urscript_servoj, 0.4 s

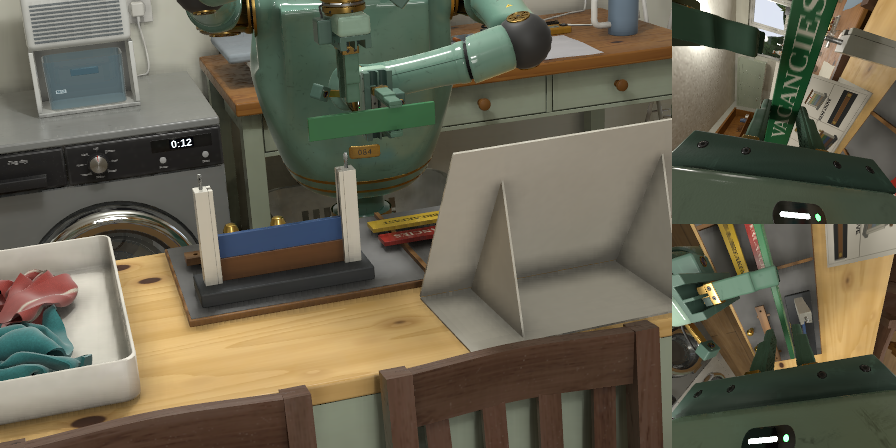R joints 113 10 -88 62 -123 126 -91, 557 -56 1146, 0 0 -100, 99 17 0, 24. L joints 90 7 -104 109 55 -149 74, 541 11 1096, 98 18 -1, -1 -1 -100, 35. Torso joints 328. Camera 2184 -195 1550, -93 6 -35, 9 99 -7
servoj([1.9724, 0.1673, -1.5393, 1.0738, -2.1422, 2.2034, -1.5885]) # right
rq_move(200) # right
servoj([1.5693, 0.1298, -1.8133, 1.9038, 0.9563, -2.6086, 1.2990]) # left
rq_move(174) # left
set_torso([0.328])

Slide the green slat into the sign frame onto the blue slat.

servoj([1.9486, 0.1734, -1.5370, 1.0901, -2.1464, 2.1812, -1.5679]) # right
rq_move(207) # right
servoj([1.5711, 0.1313, -1.8140, 1.9056, 0.9567, -2.6053, 1.2978]) # left
rq_move(255) # left
